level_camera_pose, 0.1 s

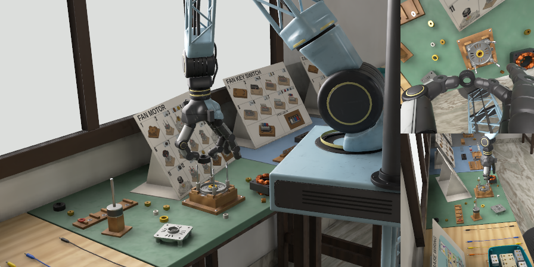R -20 556 1628, 0 100 0, 89 0 46, 29, tips 0 -28 158, 30 95 176, 0 25 160, -30 95 176. Base. Camera 1524, -2 29 96, 100 6 0
R495639657500600500589500546029t500500500i500500500m500500500r500500500 B500500500

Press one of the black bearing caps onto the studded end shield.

R497639662500600500581500559014t500508497m500489495r500501500
